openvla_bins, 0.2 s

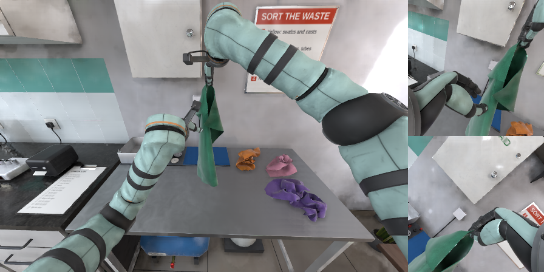R 17 -181 471, -3 59 80, -5 -80 59, 0, tips 12 41 102, 19 46 105, 4 42 103. L -26 -28 462, 64 11 76, 69 37 -63, 24, tips 13 -21 104, 18 -57 105, 3 -57 105. Base. Head 2 27. Camera 599, 0 -87 -50

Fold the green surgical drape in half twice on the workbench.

132 128 129 126 143 137 0 128 128 128 128 128 128 128 128 128 123 126 127 128 138 133 75 128 128 128 128 128 128 128 128 128 128 128 128 128 128
